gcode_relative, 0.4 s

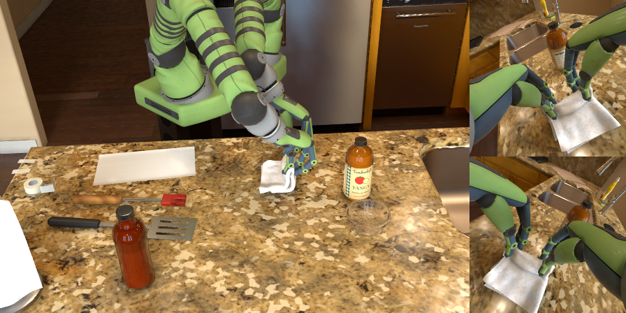R 665 -334 64, -15 13 -98, 65 76 0, 9, tips 15 23 147, 24 45 144, 6 48 144. L 610 -274 65, 12 -17 -98, -82 -58 0, 7, tips 15 -23 147, 24 -43 145, 6 -46 143. Camera 1410 -1212 878, -61 56 -56, 70 71 -6

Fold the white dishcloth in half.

T1 G91 G1 X-42.0 Y-37.6 Z43.7 A-6.3 B6.8 C-0.5 S0.0
T2 G91 G1 X-41.9 Y-37.4 Z44.1 A-6.2 B6.9 C-0.2 S0.3
